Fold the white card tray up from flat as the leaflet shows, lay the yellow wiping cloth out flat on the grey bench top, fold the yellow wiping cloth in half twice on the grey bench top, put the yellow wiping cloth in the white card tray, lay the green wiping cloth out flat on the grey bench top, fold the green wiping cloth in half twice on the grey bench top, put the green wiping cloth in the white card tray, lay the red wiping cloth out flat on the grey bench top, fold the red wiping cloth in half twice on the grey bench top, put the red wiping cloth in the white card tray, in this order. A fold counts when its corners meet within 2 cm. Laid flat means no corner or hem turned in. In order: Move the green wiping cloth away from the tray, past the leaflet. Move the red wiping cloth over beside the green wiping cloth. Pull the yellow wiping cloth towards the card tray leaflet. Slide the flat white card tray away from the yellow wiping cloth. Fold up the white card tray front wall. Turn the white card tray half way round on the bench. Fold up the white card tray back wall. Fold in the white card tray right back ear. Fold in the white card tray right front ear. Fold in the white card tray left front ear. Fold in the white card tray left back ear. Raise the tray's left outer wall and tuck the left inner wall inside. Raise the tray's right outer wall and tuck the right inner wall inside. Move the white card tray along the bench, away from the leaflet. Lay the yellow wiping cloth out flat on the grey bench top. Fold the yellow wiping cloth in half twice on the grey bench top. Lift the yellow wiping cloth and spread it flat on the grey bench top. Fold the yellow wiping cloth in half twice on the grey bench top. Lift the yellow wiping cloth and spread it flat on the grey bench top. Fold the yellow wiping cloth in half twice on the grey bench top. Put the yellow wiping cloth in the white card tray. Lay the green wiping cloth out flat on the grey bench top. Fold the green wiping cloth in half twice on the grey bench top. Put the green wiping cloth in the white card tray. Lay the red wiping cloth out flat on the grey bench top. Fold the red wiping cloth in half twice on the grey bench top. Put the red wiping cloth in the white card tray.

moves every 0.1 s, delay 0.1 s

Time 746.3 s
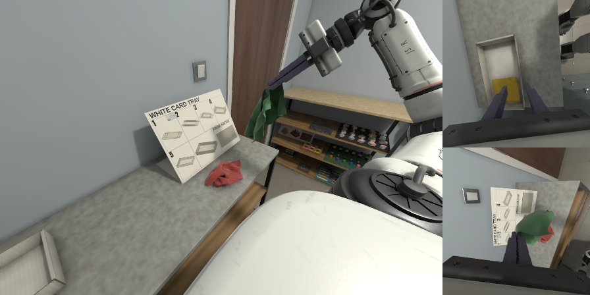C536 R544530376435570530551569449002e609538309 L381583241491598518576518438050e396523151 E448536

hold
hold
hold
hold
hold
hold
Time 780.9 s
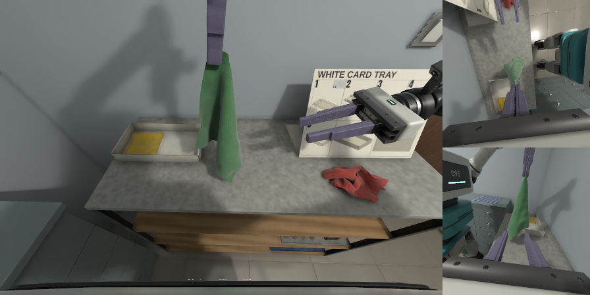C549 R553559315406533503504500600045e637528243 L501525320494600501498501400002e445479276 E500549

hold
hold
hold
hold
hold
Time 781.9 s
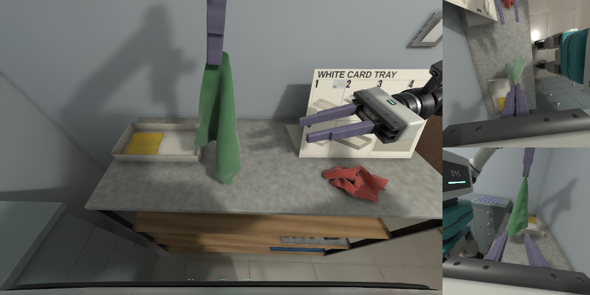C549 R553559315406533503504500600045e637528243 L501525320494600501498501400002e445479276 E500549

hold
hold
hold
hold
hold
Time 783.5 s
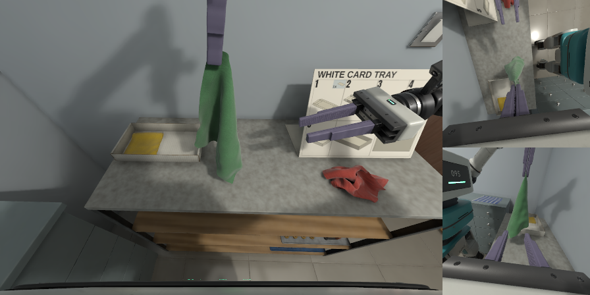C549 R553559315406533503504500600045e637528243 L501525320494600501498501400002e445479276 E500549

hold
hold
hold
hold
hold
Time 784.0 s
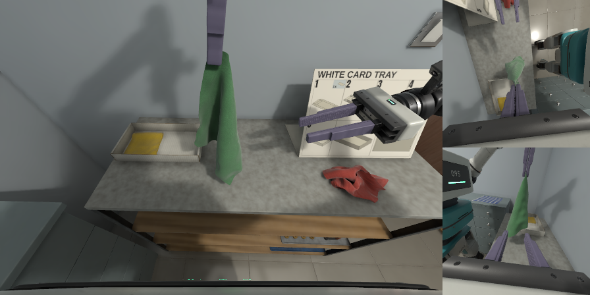C549 R553559315406533503504500600045e637528243 L501525320494600501498501400002e445479276 E500549

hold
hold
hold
L501500500500508500500
L501500500500515499500
L501500500500517498500
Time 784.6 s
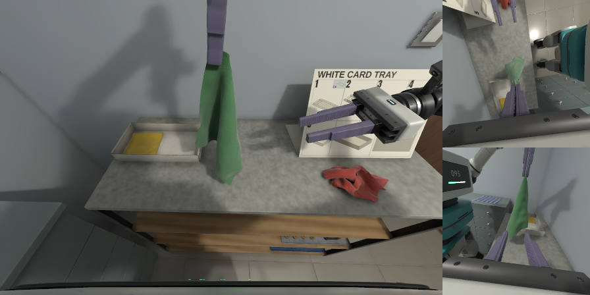C549 R553559315406533503504500600045e637528243 L502525320494600501494501400002e445479277 E500549

L501500500499518498500e496501500
L502500501499518499500
L502500500499518499500
L502500500500518498500
L501500500500518498500
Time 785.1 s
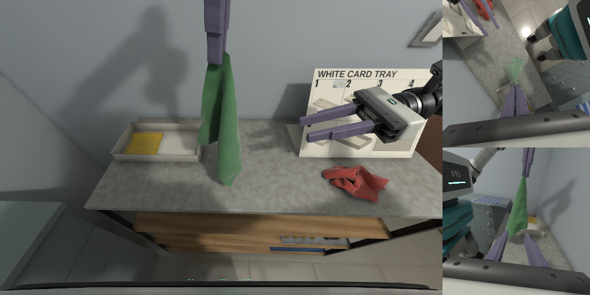C549 R553558315405533503504500600045e637528243 L503525319497600501461500408002e443480277 E500549

L500500500499518498500
L501500500499518499500
L502500500499517499500
L502500500499517498500
L501500500500518498500
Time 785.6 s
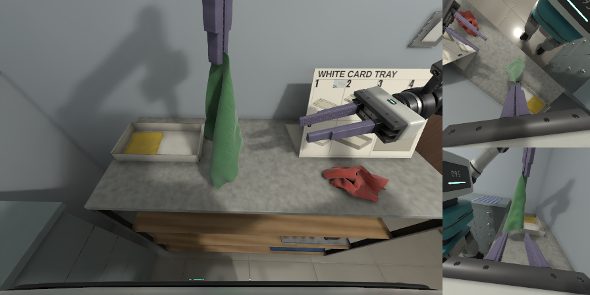C549 R553558315406533503504500600045e637528243 L505525318501600500430501428002e441482279 E500549

L501500500500518498500
L502499499500518499500
L502500499499518499500e499501501
L502500499499518499500e499498499
L501500500500517498500e498497497
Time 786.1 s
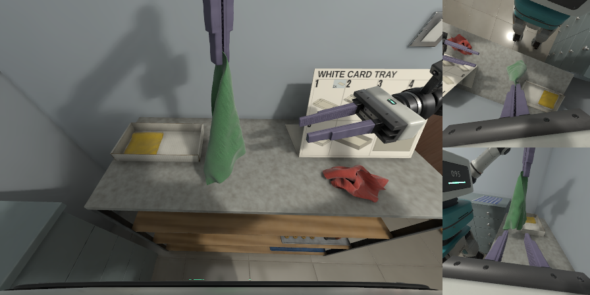C549 R553559315405533503504500600045e637528243 L505525316504600498410503456002e440484281 E500549

L501500500500517499500
L500500500500517500500
L501500500501517500500
L501500500501518499500
L501500499501518499500
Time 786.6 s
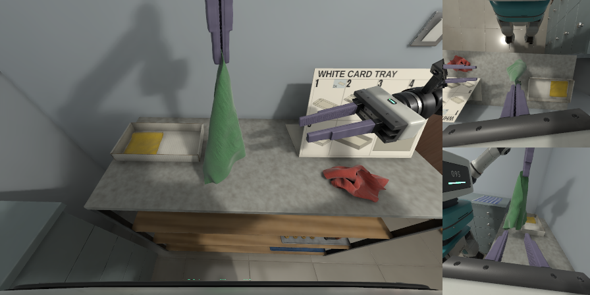C549 R553558315406533503504500600045e637528243 L505524315505600498401504484002e439484281 E500549

L501500500501517500500e499500501
L501500500501517500500e500496498
L502500500501517500500e500495496
L501500500501517499500
L501500500501517499500
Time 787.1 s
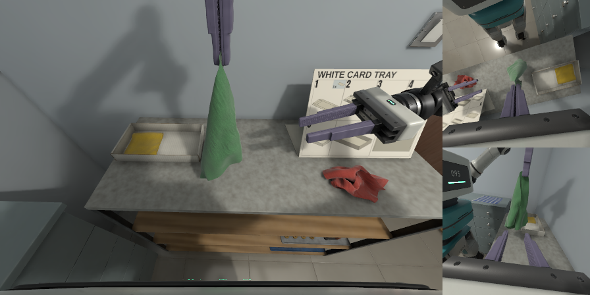C549 R553559315405533503504500600045e637528243 L505525314505600498402505517002e439484281 E500549

L501500500501517499500
L501500500501517500500
L502500500501517500500
L502500500501518500500
L501500500501518500500
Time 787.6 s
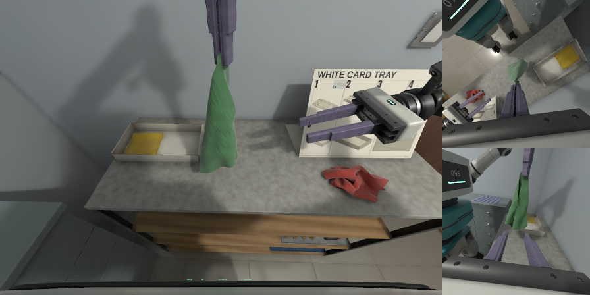C549 R553559315406533503504500600045e637528243 L505525313505600498414506551002e439486282 E500549

L501500500501517500500
L502500500500517499500e502501500
L502500500500516499500
L501500500501510500500
hold
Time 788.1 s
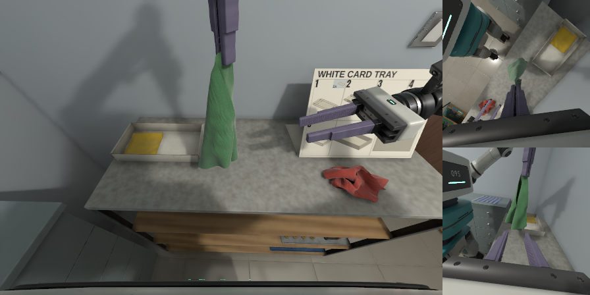C549 R553559315406533503504500600045e637528243 L504525313506600497434506575002e440487283 E500549

hold
hold
hold
hold
hold
hold
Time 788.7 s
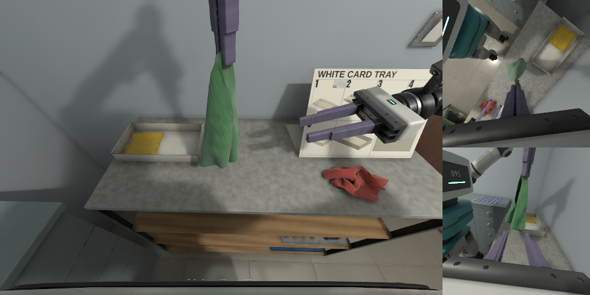C549 R553559315406533503504500600045e637528243 L504525313505600498435505575002e440487283 E500549

hold
hold
hold
hold
hold
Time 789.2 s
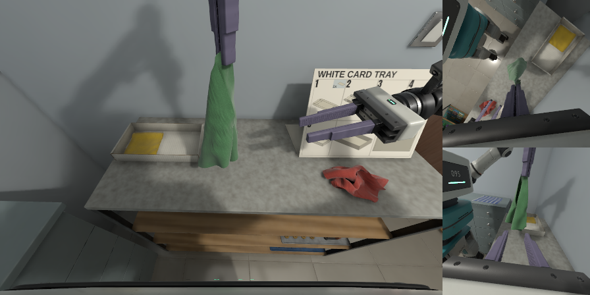C549 R553559315406533503504500600045e637528243 L504525313505600498434505575002e440487283 E500549

hold
hold
hold
hold
hold
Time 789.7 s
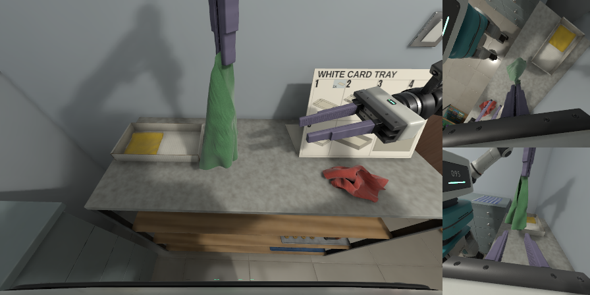C549 R553559315406533503504500600045e637528243 L504525313505600498434505575002e440487283 E500549

hold
L500500501504500496500
L500500503508500492500
L500499502509499490500
L500499502509499489500
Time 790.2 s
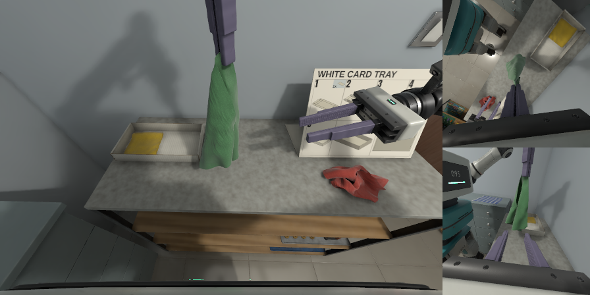C549 R553559315405532503504500600045e637528243 L504525314513599506434504575002e434487283 E500549

L501499502509500490500
L500499503509500490500
L501499503509499490500
L501499502509499490500
L500498502509500490500
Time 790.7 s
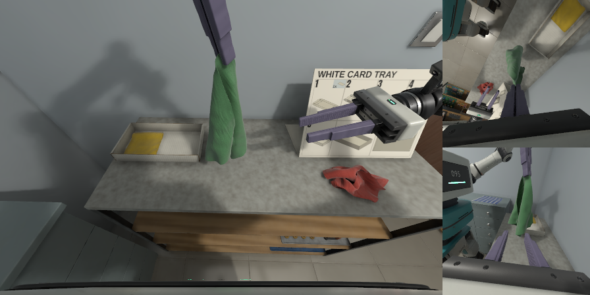C549 R553559315405532503504500600045e637528243 L505525315531592523434503575002e418490281 E500549

L500498503509500490500
L500498503509499490500
L500498502509499490500
L500498502510499491500
L500498502510500491500e479508490
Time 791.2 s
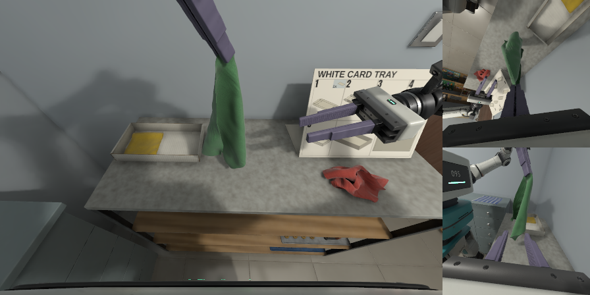C549 R553559315405532503504500600045e637528243 L506525317546579539433502575002e405495277 E500549

L500498502509500490500
L499497502509499490500
L499498502509499490500
L499498502509500490500
L499497502510500490500
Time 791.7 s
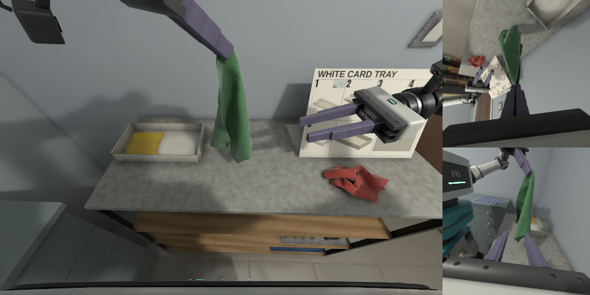C549 R553558315405533503504500600045e637528243 L506523319559561553433501574002e394501272 E500549

L499497501509499491500
L500498500505499495500
hold
hold
hold
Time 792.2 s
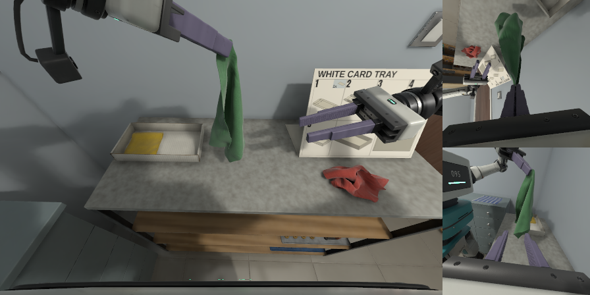C549 R553558315405533503504500600045e637528243 L506522320564549559432500573002e388505270 E500549

hold
hold
hold
hold
hold
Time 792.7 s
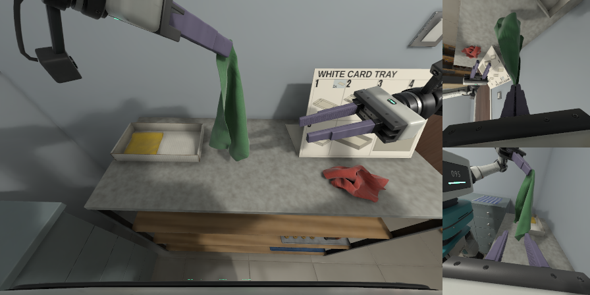C549 R553558315406533503504500600045e637528243 L506522320564550559432500573002e388505270 E500549

hold
hold
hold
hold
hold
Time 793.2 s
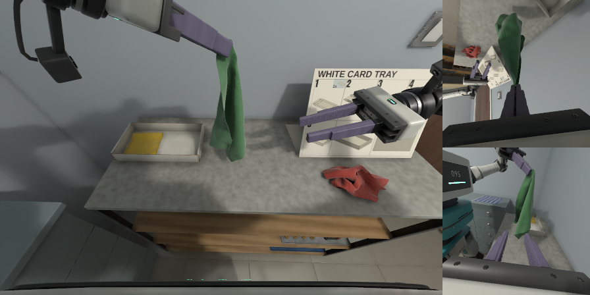C549 R553558315406533503504500600045e637528243 L506522320564550559432500573002e388505270 E500549

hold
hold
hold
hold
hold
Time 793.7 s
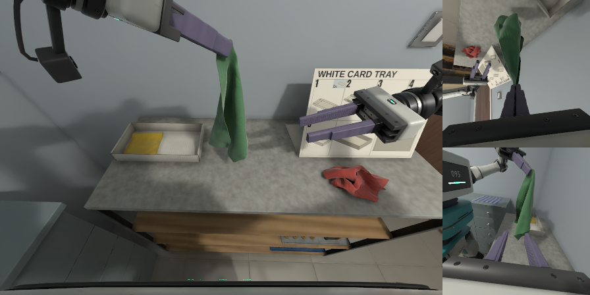C549 R553558315406533503504500600045e637528243 L506522320564550559432500573002e388505270 E500549

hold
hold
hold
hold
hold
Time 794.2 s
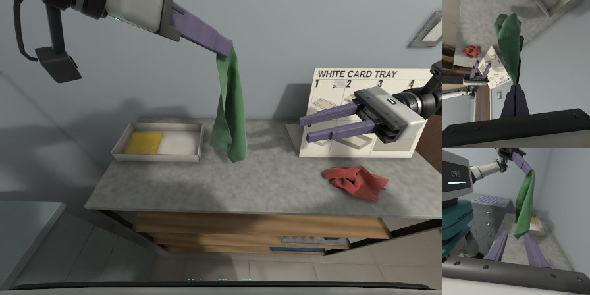C549 R553558315406533503504500600045e637528243 L506522320564550559432500573002e388505270 E500549

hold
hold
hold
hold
R496501503500502500500 L500500502500498500500
R492503505500504500500 L500500503500495500500
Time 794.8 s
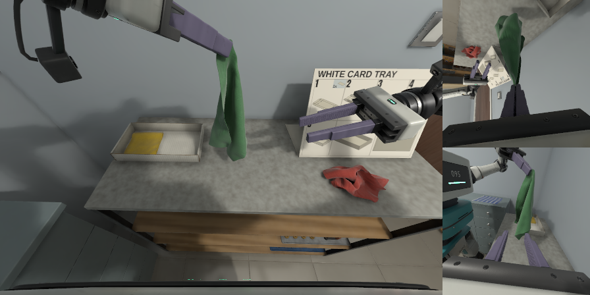C549 R553558315406533503504500600045e637528243 L506522320564550559432500573002e388505270 E500549

R491504505500505500500 L500500504499494500500
R491504505500506500500 L500500504499494501500
R491504505500506500500 L500500504499494501500
R492504504500505500500 L500500504499494501500
R492503504500505500500 L500499504499494500500
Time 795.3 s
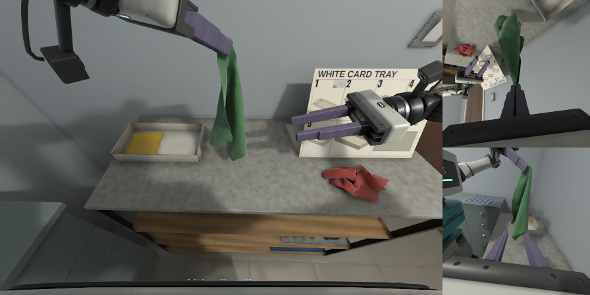C549 R549560318406533512513500599045e637528242 L506523322557551564425500566002e392502271 E500549

R492503504500506500500 L500499504499494500500
R493503504500506500500 L500500504499494501500
R493503504500505500500 L501500504499494501500
R493503504500505500500 L501500505500494501500
R494503504500506500500 L500500504500494501500
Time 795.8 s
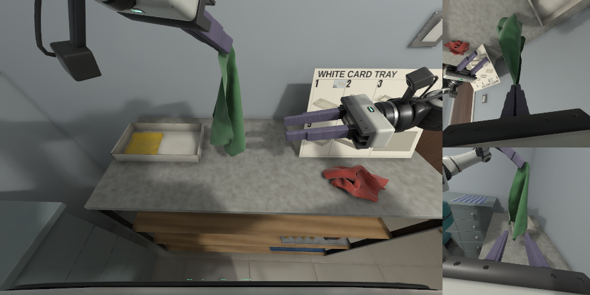C549 R544562320408533521523500597045e638529240 L507522324549553569418501557002e397498273 E500549

R494503504500506500500 L500500504499494501500
R495503504500505500500 L501499504499494500500
R495502503500505500500 L501500504499494500500
R496502503500505500500 L501500504499494501500e511489501
R497501503500506500500 L501500504499494501500
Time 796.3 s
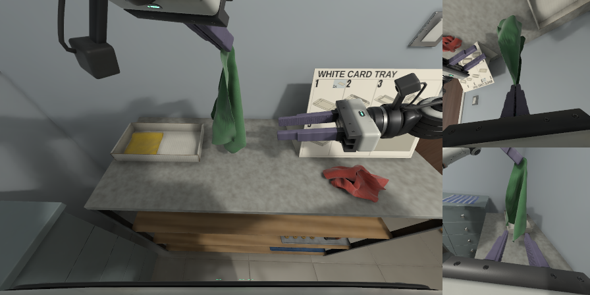C549 R541564321411533531533501595045e638530239 L507522327540554574412501547002e402494275 E500549

R497502503500506500500 L500501505499494501500
R497502503500505500500 L501501505499494500500
R497501502500505500500 L501500504499494500500
R498501501500505500500 L501500504499494501500
R499501501500505500500 L501500505499494501500
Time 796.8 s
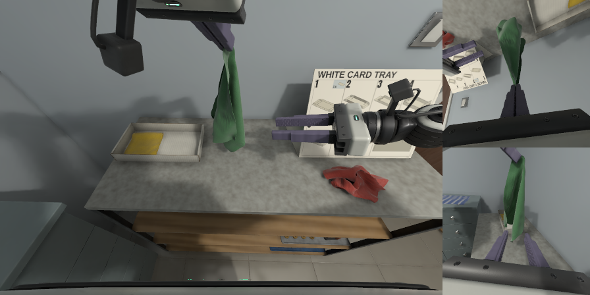C549 R539565323414533540542501591045e638530238 L508523330531556576407501537002e408490276 E500549

R500500502500506500500 L501500505499494501500
R500500502500505500500 L501500505499493500500
R500500501500503500500 L501499504499491500500
L501499505498490500500
L501500505498489500500
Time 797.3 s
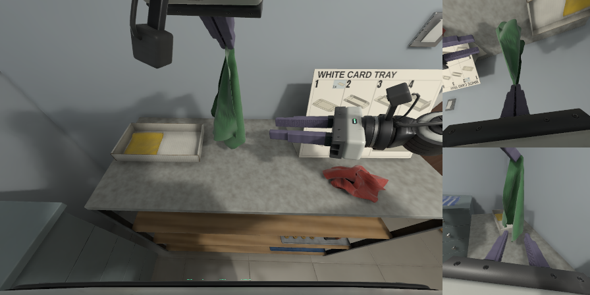C549 R539565323418533547550501587045e639531236 L508523333520558579403501525002e416486277 E500549

L500501505498488500500
L501500504498488500500
L502500504498488500500
L501501504498488500500
L501501505498488500500
